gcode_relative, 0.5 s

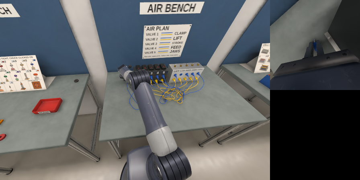R 783 129 16, 48 -16 -86, -33 -95 0, 13. Base. Camera 22 145 657, 69 -8 -72, -11 -99 0

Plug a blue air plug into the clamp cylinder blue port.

G91 G1 X-0.3 Y0.2 Z0.2 A0.0 B0.0 C0.0 S25.6
